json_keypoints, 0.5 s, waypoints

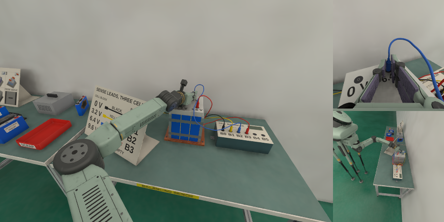R 961 156 234, 94 -25 -24, -26 -97 2, 12. Base. Head 21 32. Camera 240 32 569, 79 31 -52, 36 -93 0
{"arm": {"points": [848.8, 186.6, 263.6, 965.2, 171.4, 234.0, 957.0, 140.9, 234.5]}, "base": [0.0, 0.0, 0.000], "head": [0.369, 0.551]}

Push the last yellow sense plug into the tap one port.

{"arm": {"points": [849.2, 185.9, 264.6, 967.9, 179.3, 236.0, 956.1, 133.8, 236.5]}, "base": [0.0, -0.1, 0.000]}
